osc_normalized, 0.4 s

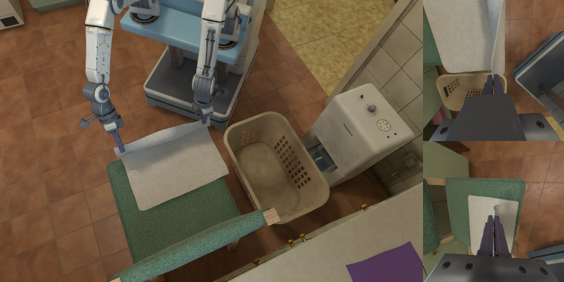R 867 -4 631, 32 30 -90, -66 -61 -44, 2. L 634 237 631, -2 1 -100, -67 -74 1, 2. Camera 1167 431 1606, -42 -12 -90, -36 93 4

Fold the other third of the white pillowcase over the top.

[0.263, 0.264, -0.205, 0.066, -0.073, -0.062, 0.99, 0.272, 0.275, -0.211, -0.172, 0.124, -0.049, 1.00]
